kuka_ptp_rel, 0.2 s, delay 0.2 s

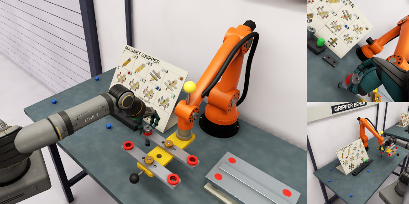R joints -99 -62 -88 91 -64 55 2, 541 -170 174, 0 -2 -100, 99 15 -1, 33, tips 13 17 104, 18 61 105, 3 63 105. Torso joints 554. Base. Camera 214 -746 782, 42 69 -60, 86 -51 1

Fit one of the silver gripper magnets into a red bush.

PTP_REL {A1 -0.05, A2 0.36, A3 0.51, A4 -0.55, A5 0.51, A6 0.69, A7 -0.26}
GRIP(34.1)
